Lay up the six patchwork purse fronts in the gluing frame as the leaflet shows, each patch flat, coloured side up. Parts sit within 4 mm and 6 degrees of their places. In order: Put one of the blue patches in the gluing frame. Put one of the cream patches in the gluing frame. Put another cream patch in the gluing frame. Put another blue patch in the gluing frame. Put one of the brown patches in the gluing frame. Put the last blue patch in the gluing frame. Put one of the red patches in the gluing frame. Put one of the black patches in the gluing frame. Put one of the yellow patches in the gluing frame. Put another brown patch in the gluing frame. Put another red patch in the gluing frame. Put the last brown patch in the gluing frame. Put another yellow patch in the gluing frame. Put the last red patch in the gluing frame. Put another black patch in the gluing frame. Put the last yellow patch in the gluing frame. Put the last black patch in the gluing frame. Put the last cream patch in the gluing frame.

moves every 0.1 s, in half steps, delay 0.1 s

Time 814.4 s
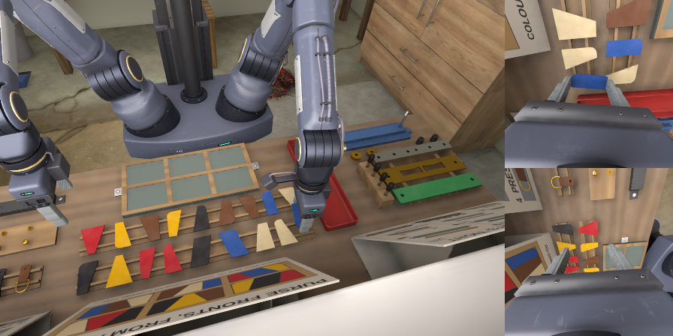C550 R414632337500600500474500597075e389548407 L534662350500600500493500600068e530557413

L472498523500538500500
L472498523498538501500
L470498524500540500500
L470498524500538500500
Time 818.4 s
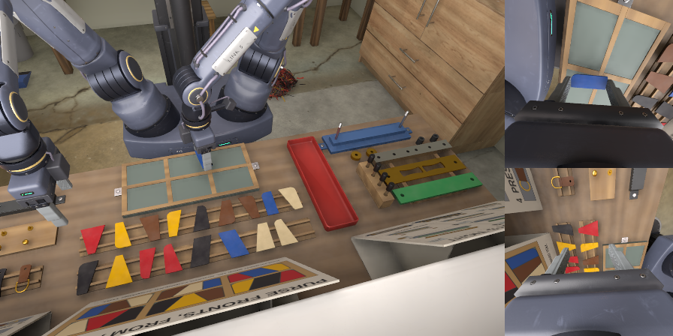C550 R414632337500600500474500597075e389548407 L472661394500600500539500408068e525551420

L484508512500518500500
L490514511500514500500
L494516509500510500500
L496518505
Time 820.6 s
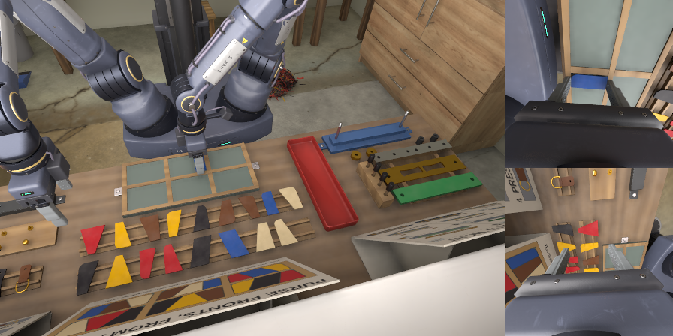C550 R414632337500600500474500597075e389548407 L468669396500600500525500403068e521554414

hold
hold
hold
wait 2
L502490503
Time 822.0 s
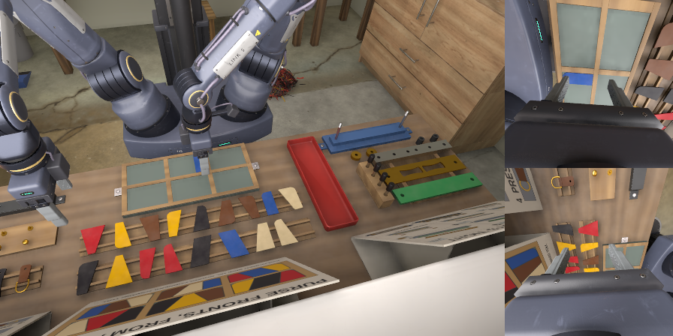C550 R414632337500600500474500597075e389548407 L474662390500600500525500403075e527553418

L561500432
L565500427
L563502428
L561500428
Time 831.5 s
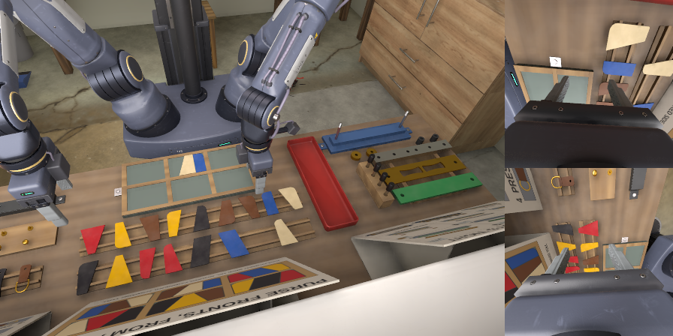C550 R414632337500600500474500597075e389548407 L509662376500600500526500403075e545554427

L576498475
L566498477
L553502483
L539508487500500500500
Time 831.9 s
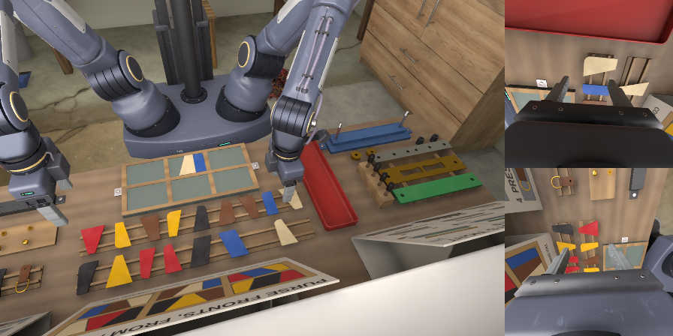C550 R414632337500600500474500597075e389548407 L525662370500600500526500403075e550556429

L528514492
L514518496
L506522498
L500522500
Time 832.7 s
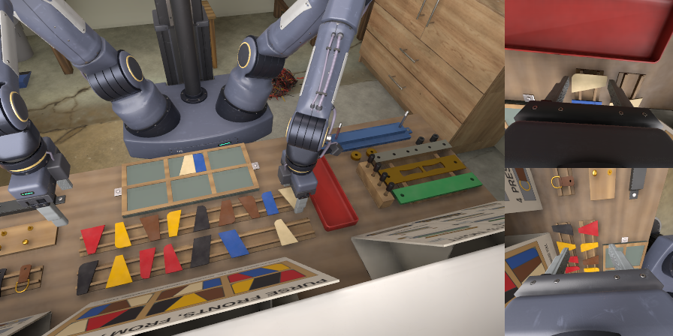C550 R414632337500600500474500597075e389548407 L532669368500600500526500403075e553560424

hold
hold
hold
L500498500500500500490
hold
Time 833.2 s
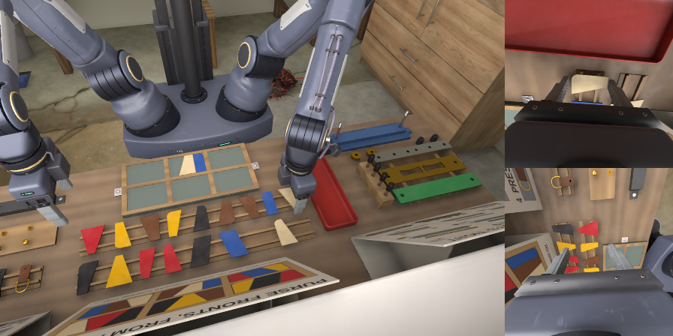C550 R414632337500600500474500597075e389548407 L532670368500600500526500403075e553560424

hold
hold
hold
hold
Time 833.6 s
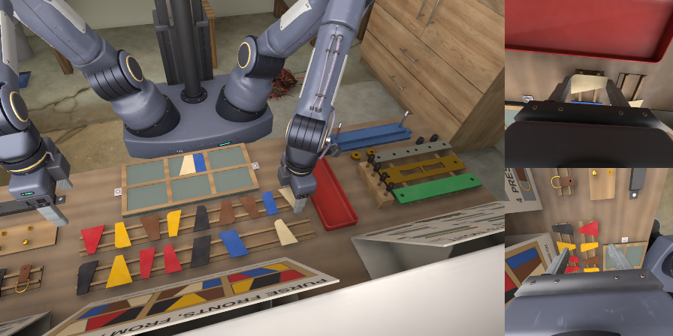C550 R414632337500600500474500597075e389548407 L532670368500600500526500403068e553560424

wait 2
L499486503
L499474503
L497468502
L494470502
L485472502
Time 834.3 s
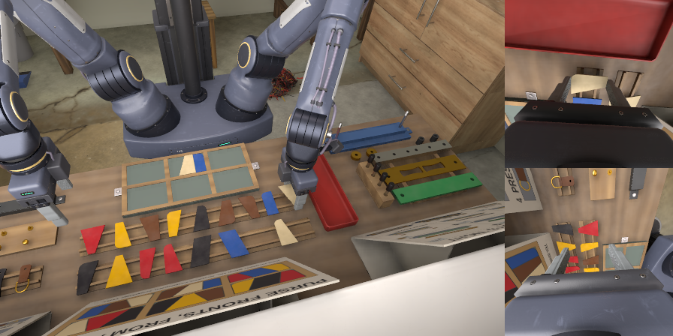C550 R414632337500600500474500597075e389548407 L532666368500600500526500403068e552559426

L473476506
L459484510
L449492513e492496498
L437496517
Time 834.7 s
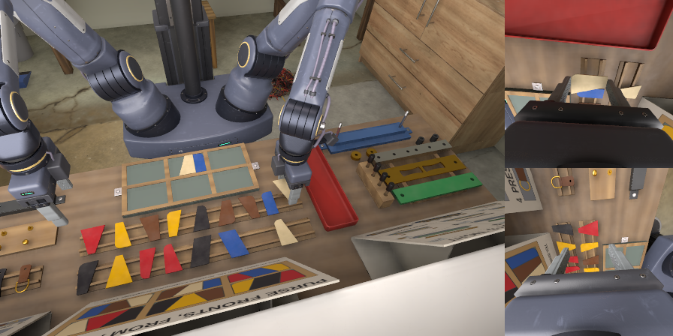C550 R414632337500600500474500597075e389548407 L526661369500600500526500403068e550557428

L426498519
L414500522
L405502523
L402502525
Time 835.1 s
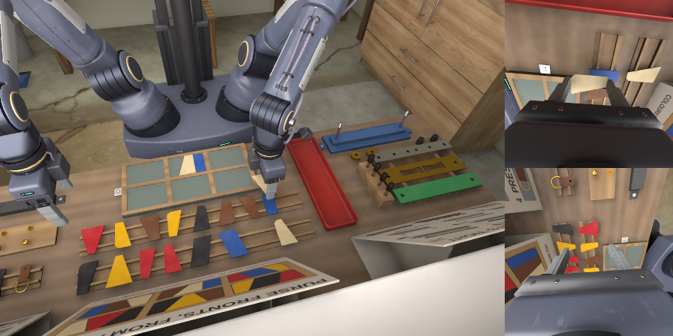C550 R414632337500600500474500597075e389548407 L512661372500600500526500403068e546556425

L405500525
L403498526
L402498525
L404498524
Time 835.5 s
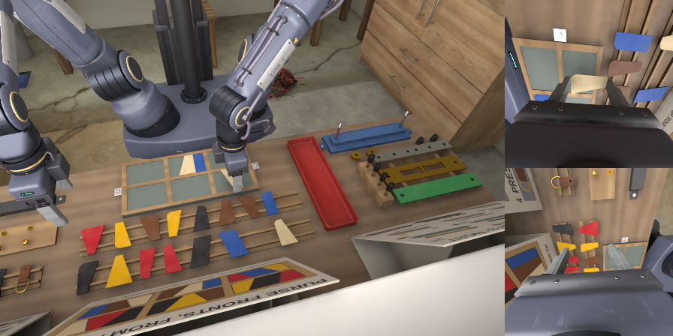C550 R414632337500600500474500597075e389548407 L491661377500600500526500403068e537555420

L403500522
L408500523
L403500526
L407498526
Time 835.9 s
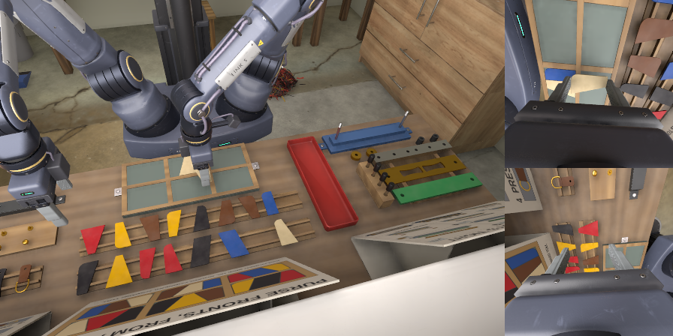C550 R414632337500600500474500597075e389548407 L471661382500600500526500403068e525556413

L411498524
L420500520
L429502519
L441506516
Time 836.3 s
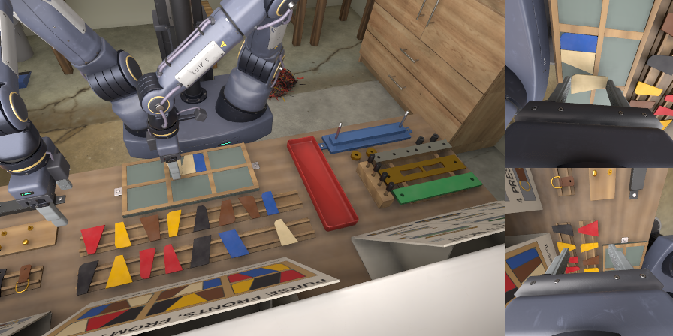C550 R414632337500600500474500597075e389548407 L453661387501600500526500403068e512557409

L454508513
L469512508
L480516506
L489518505
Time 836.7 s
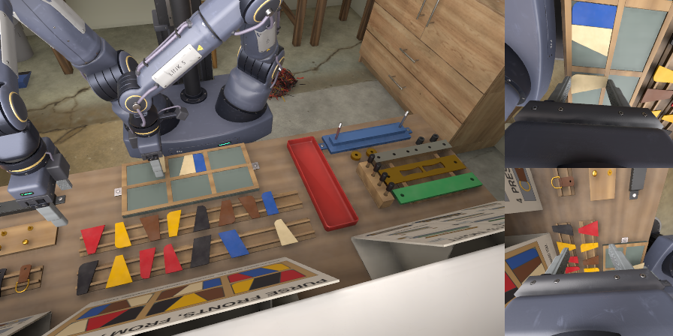C550 R414632337500600500474500597075e389548407 L442663389500600500526500403068e504559407

L497516502
L501514502
L501508502
L501504502
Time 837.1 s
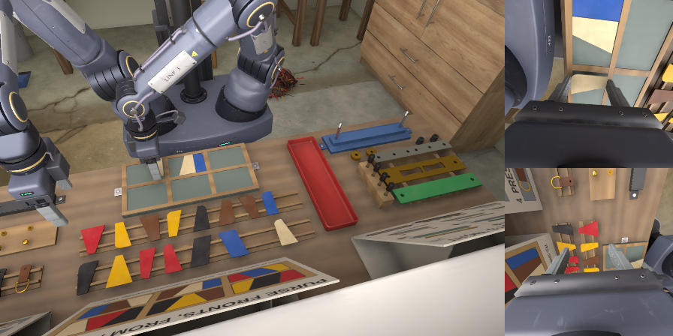C550 R414632337500600500474500597075e389548407 L441667389500600500526500403068e501561406

hold
hold
hold
L503500501498500501500
hold
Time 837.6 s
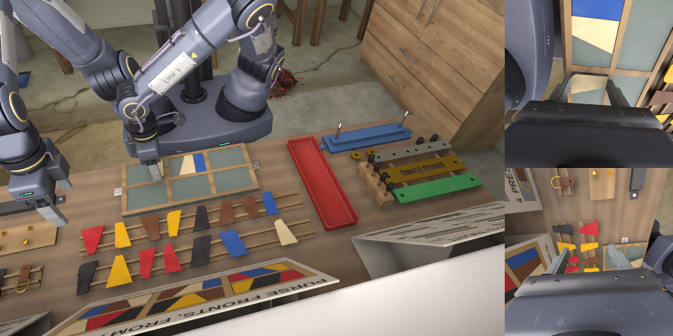C550 R414632337500600500474500597075e389548407 L441668389500600500526500403068e501561406

L503502501
hold
hold
hold
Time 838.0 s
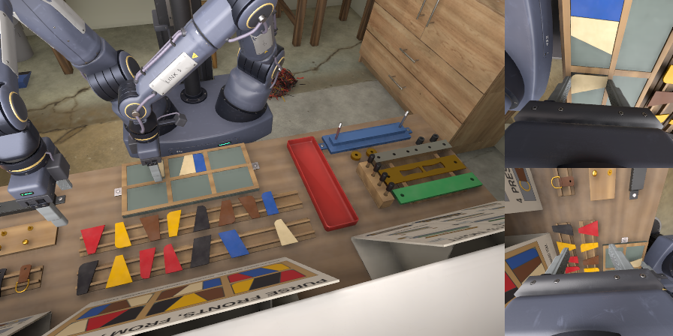C550 R414632337500600500474500597075e389548407 L441668389500600500526500403068e501561406

L501500502
L501502502500500500514
L501502502500500500507
hold
hold
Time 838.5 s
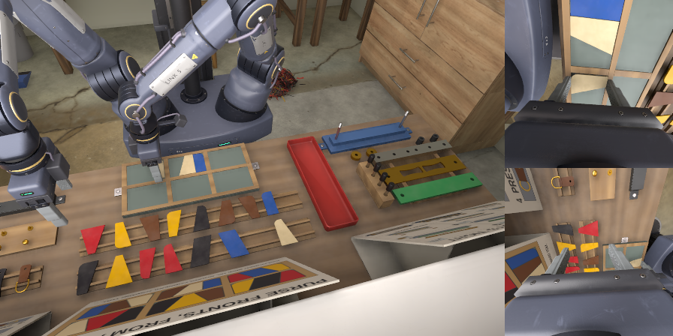C550 R414632337500600500474500597075e389548407 L441669389500600500526500403068e501561405

hold
hold
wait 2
L501488502
L503478501
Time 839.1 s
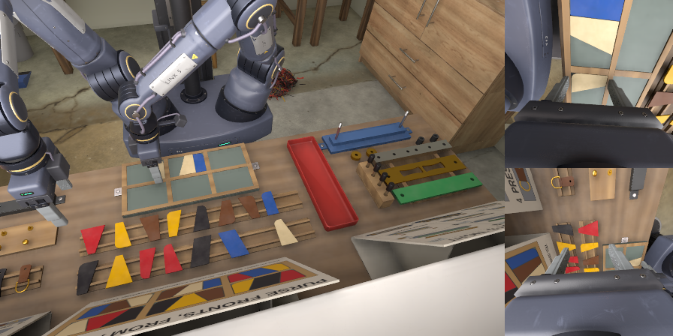C550 R414632337500600500474500597075e389548407 L441668389500600500526500403075e501561405

L504474500
L506474498
L514476496
L525480494
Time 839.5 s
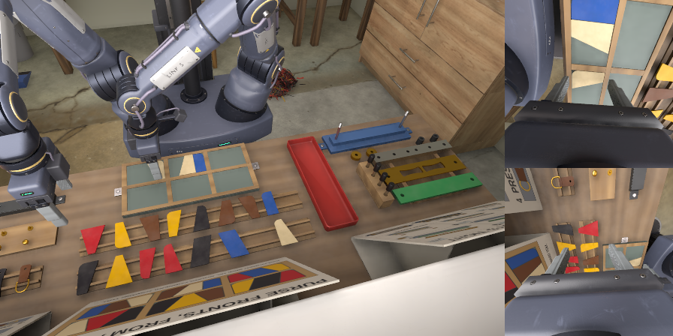C550 R414632337500600500474500597075e389548407 L442663388500600500526500403075e503559407

L537490491
L546494487e539496501
L557498485
L569498482
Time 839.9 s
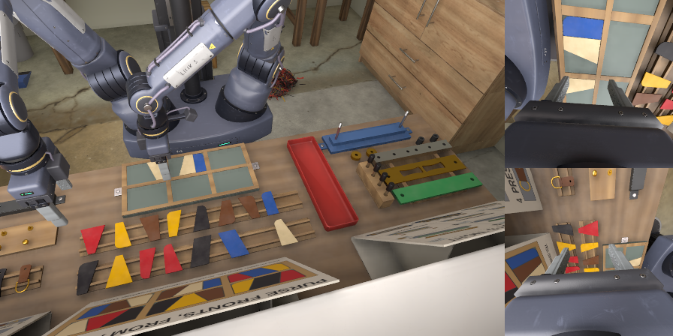C550 R414632337500600500474500597075e389548407 L450661386500600500526500403075e509558408

L579498478
L589498476
L595500475
L598500471
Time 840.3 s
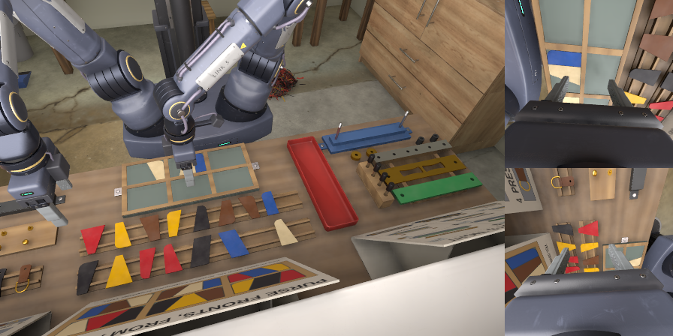C550 R414632337500600500474500597075e389548407 L466661381499600500526500403075e521556411

L598500471
L594498473
L592500472
L592500472
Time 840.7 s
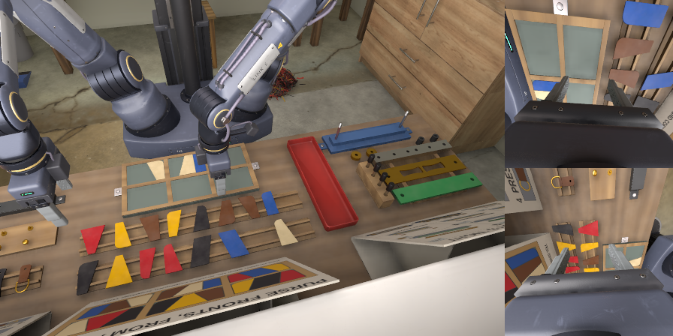C550 R414632337500600500474500597075e389548407 L486661374499600500526500403075e533556415

L587500473
L584498472
L576498475
L570498479
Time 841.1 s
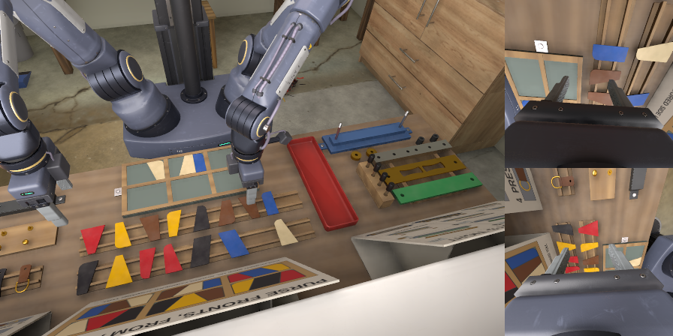C550 R414632337500600500474500597075e389548407 L504661368499600500526500403075e542557419

L557502485
L549506488
L532512491
L522518493
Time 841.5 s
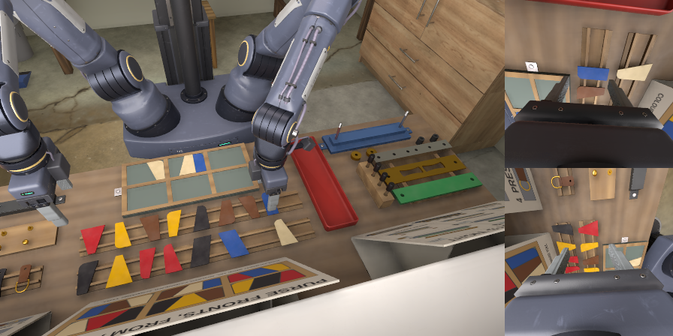C550 R414632337500600500474500597075e389548407 L516662365500600500526500403075e547558421

L511520495
L506520498
L501518502
L499518503
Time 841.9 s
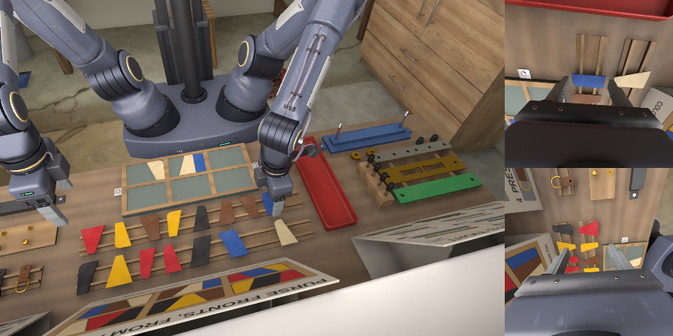C550 R414632337500600500474500597075e389548407 L518667364500600500526500403075e548560419

L498514501
L500508500
L500504500
hold
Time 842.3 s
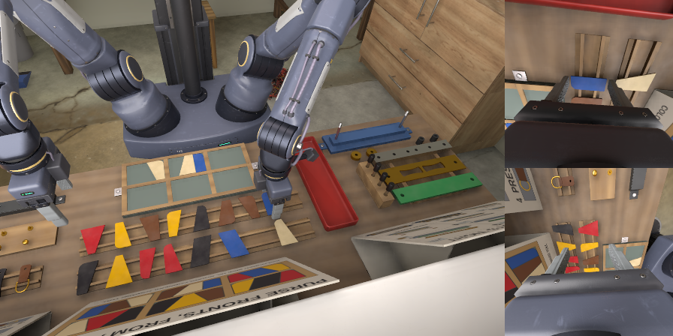C550 R414632337500600500474500597075e389548407 L518669364500600500526500403075e548561417

hold
hold
L499498503500500500490
hold
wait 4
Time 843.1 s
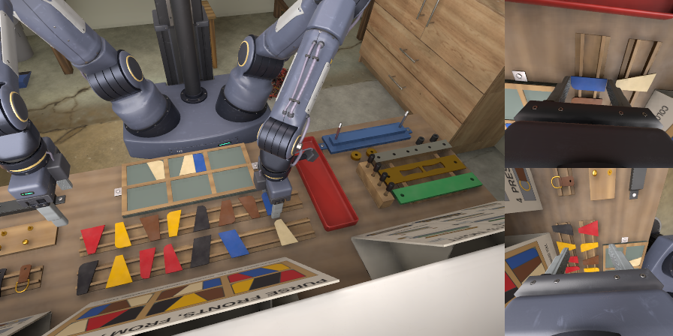C550 R414632337500600500474500597075e389548407 L518669364500600500526500403068e548561417

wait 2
L499488503
L499476503
L498468501
L497468502
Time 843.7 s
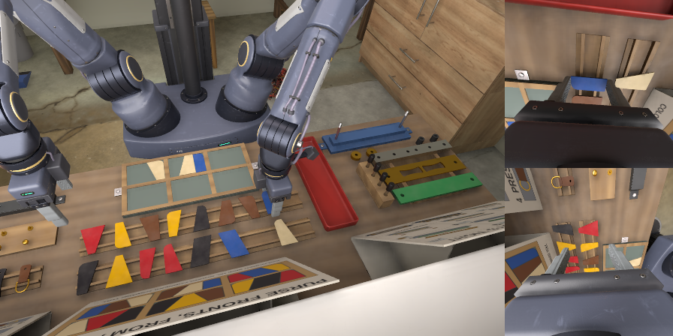C550 R414632337500600500474500597075e389548407 L517667364500600500526500403068e548561418

L489472505
L480478506
L469486508
L463494509
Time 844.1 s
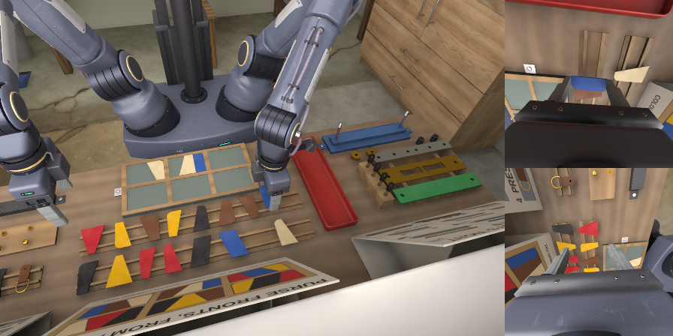C550 R414632337500600500474500597075e389548407 L515662364500600500526500403068e547558421

L454496513e488502489
L444498512
L433498514
L425498517
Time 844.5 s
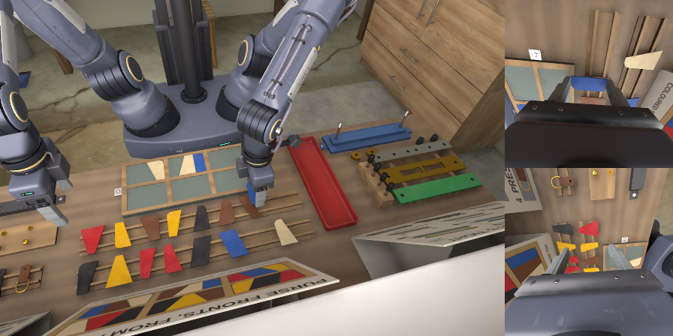C550 R414632337500600500474500597075e389548407 L506661366500600500526500403068e544558419

L419498521
L414498524
L411496524
L406496524
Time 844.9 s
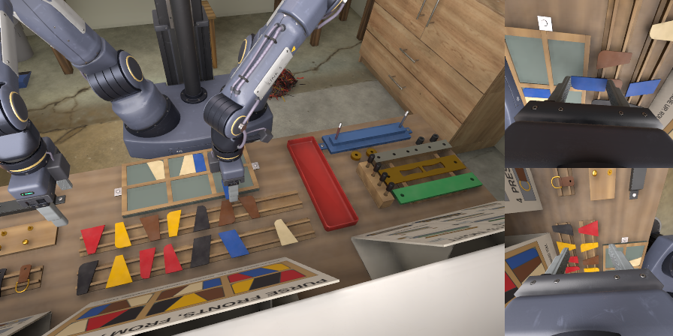C550 R414632337500600500474500597075e389548407 L489661370500600500526500403068e536557415

L405498523
L405500523
L408500523
L408500523
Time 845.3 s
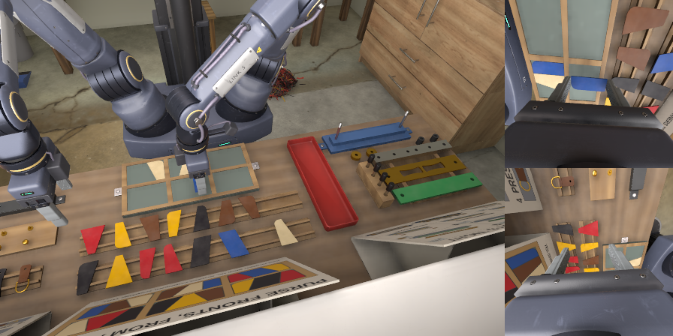C550 R414632337500600500474500597075e389548407 L470661375500600500526500403068e524558410

L408498523
L410498522
L413498520
L418498520
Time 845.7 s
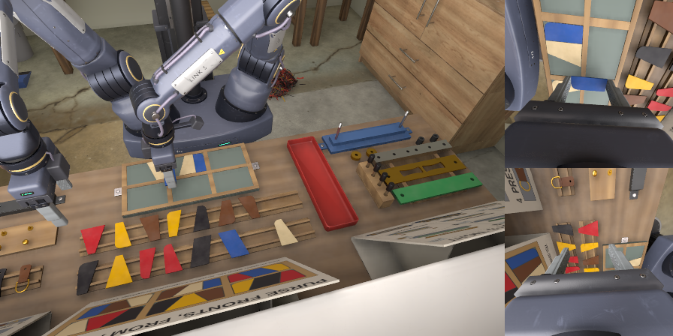C550 R414632337500600500474500597075e389548407 L451660379500600500526500403068e511559406

L426498519
L434498516
L447502513
L454506510
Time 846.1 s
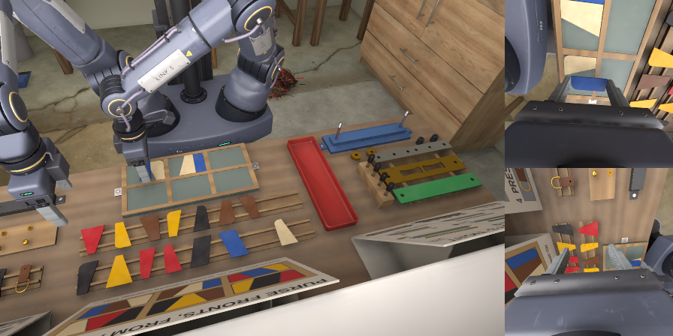C550 R414632337500600500474500597075e389548407 L435660383500600500526500403068e499562405

L465510508
L474512507
L480514506
L489514505
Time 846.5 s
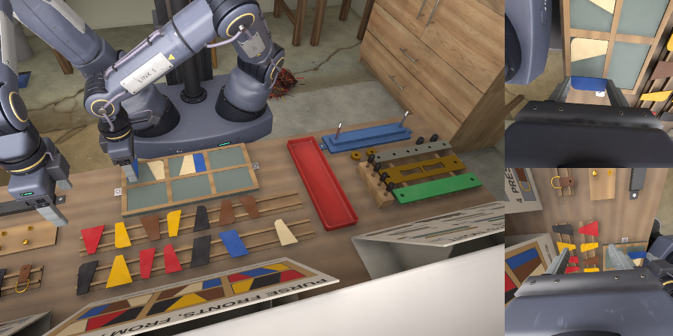C550 R414632337500600500474500597075e389548407 L427662384500600500526500403068e492564404

L498514504
L502514503
L504510502
L501506502
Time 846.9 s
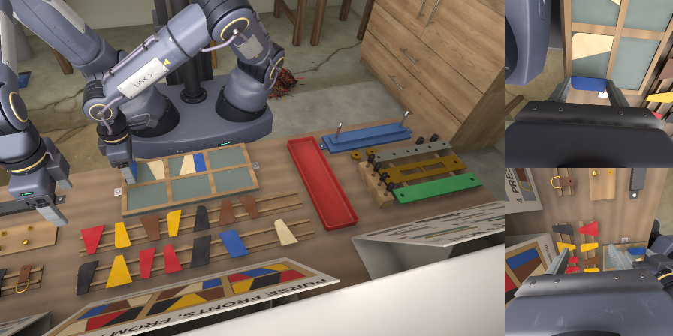C550 R414632337500600500474500597075e389548407 L426666385500600500526500403068e490566403

L501502502
L501500502
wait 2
L502502503e503506493
L502504503
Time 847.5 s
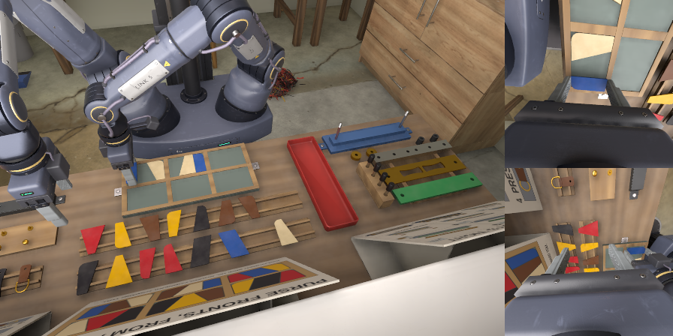C550 R414632337500600500474500597075e389548407 L426667385500600500526500403068e490566403

L502506503
L501504502
L499504503
hold
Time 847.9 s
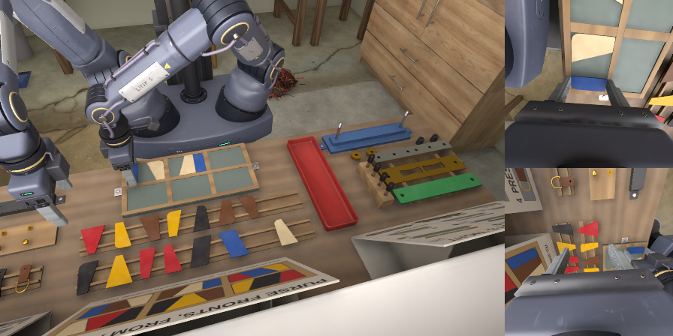C550 R414632337500600500474500597075e389548407 L426668385500600500526500403068e490567402

hold
hold
L502500503500500500507
hold
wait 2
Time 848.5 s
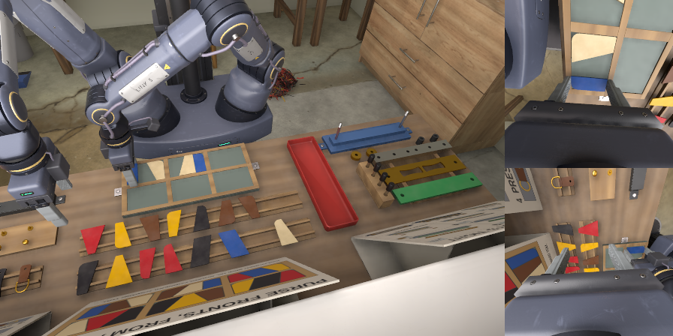C550 R414632337500600500474500597075e389548407 L426669385500600500526500403070e490567402

hold
hold
L501488502
L501478502
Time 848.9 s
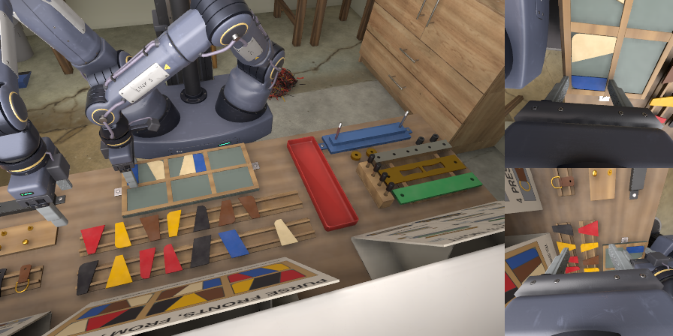C550 R414632337500600500474500597075e389548407 L426668385500600500526500403075e490567402

L503472501
L506472498
L514476496
L522482498
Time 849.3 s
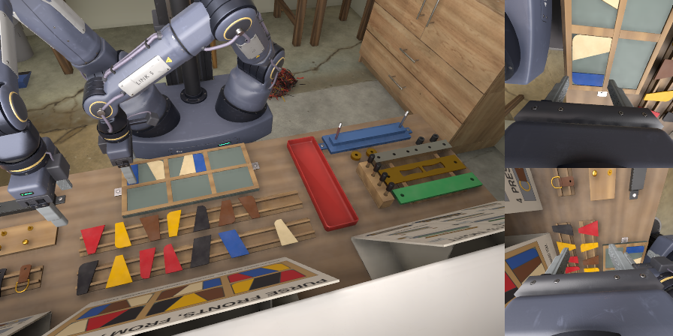C550 R414632337500600500474500597075e389548407 L426663385500600500526500403075e492565403

L533488496
L540494491
L551498487
L560500486
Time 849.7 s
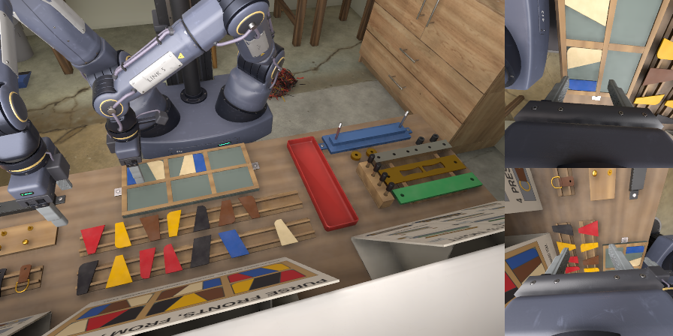C550 R414632337500600500474500597075e389548407 L433661383500600500526500403075e497563404

L574498481
L580498477
L586498476
L589500476
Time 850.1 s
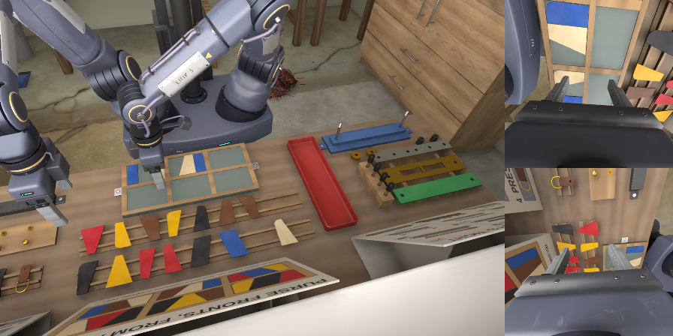C550 R414632337500600500474500597075e389548407 L448661378499600500526500403075e508561405

L594500476
L592500477
L591498475
L591500475
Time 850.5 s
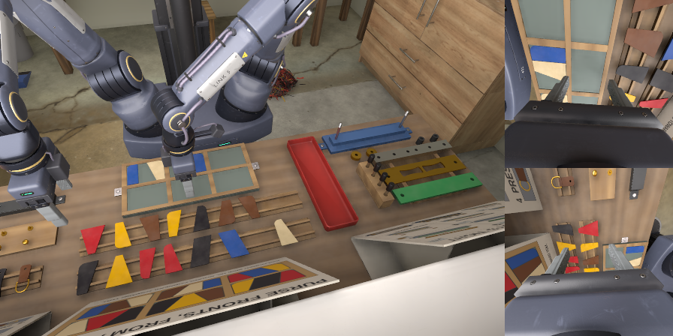C550 R414632337500600500474500597075e389548407 L467661373500600500526500403075e521559407

L588500474
L587500473
L583498473
L578498476
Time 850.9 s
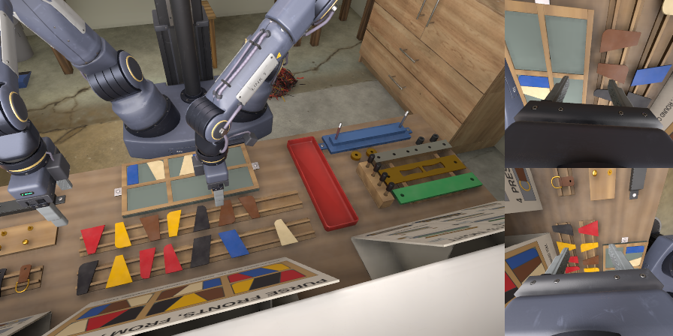C550 R414632337500600500474500597075e389548407 L485662367500600500526500403075e532559411

L567498478
L557500482
L548504486
L538506490
